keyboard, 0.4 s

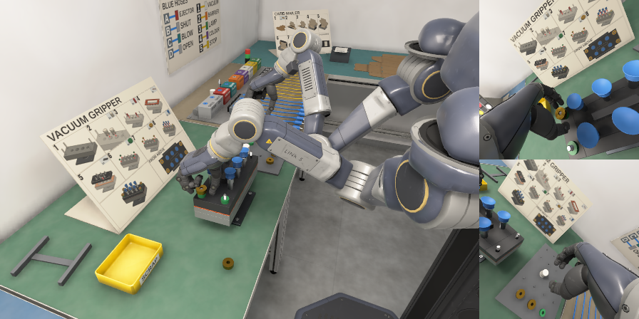R 68 417 864, -1 100 0, -98 -1 20, 32, tips 15 23 124, 24 70 125, 7 70 126, -10 40 66, -21 39 60. L -90 478 559, 1 100 0, 97 -1 -25, 36, tips 15 -21 125, 24 -72 125, 6 -72 126, -10 -39 65, -21 -39 59. Base. Camera 1411, 0 57 82, 100 0 0

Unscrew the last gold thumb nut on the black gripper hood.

R> x1 L> r1 e42 ring 0 -1 1
